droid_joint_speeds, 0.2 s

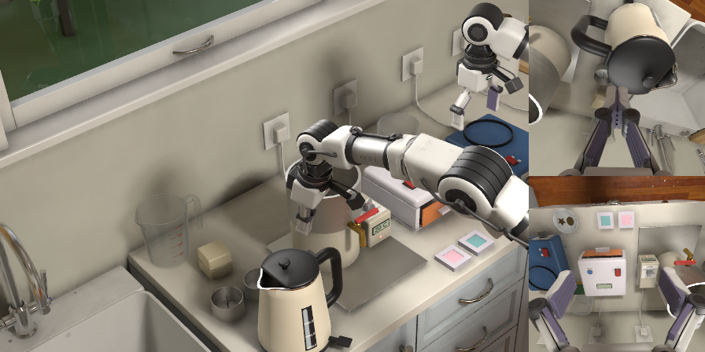R joints 117 -23 3 11 -112 25, 648 24 376, 0 0 -100, 0 100 0, 96. L joints 131 18 53 -14 -65 11, 712 447 283, 19 7 -98, -36 93 0, 0. Torso joints 696. Camera -355 1283 1397, 66 -47 -59, -62 -79 -7

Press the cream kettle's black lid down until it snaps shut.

[-0.02, 0.00, -0.03, 0.00, -0.02, 0.00, 0.00, -0.18, 0.20, -0.21, -0.04, 0.00, -0.20, 1.00, 0.000]
